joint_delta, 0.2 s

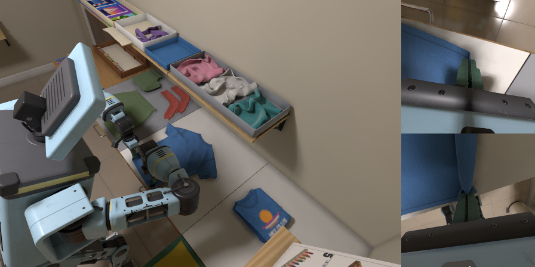R joints 108 26 -103 114 81 -85 -87, 381 -93 824, -8 -11 -99, -6 -99 11, 3. L joints 111 40 -115 118 78 -54 -101, 386 120 786, -5 -24 -97, 0 97 -24, 3. Torso joints 416. Base. Camera 164 -658 1831, 44 49 -75, 77 -64 3

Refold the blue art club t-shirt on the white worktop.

R498545503527491517481499 L500500500500500500499498
